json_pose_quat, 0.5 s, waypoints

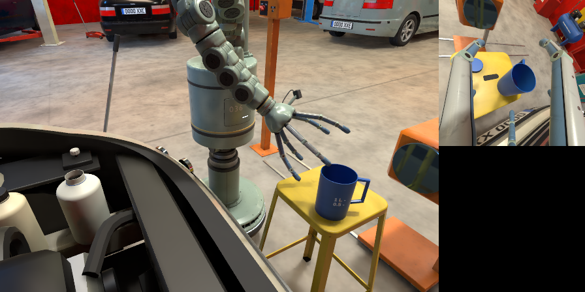R 533 43 825, 57 55 -61, 53 -81 -23, 182, tips 0 -99 192, 95 -31 192, 59 81 192, -59 81 192, -96 -31 192. Camera 1030 -540 1271, -77 39 -51, 46 89 -2
{"arm": {"position": [0.533, 0.043, 0.825], "rotation": [0.221, -0.872, -0.210, -0.383], "gripper": 0.182, "thumb": [0.000, -0.099, 0.192], "index": [0.095, -0.031, 0.192], "middle": [0.059, 0.081, 0.192], "ring": [-0.059, 0.081, 0.192], "little": [-0.096, -0.031, 0.192]}}

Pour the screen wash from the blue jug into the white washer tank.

{"arm": {"position": [0.547, 0.020, 0.831], "rotation": [0.229, -0.813, -0.114, -0.524], "thumb": [0.000, -0.101, 0.192], "middle": [0.058, 0.081, 0.192], "ring": [-0.058, 0.081, 0.192]}}
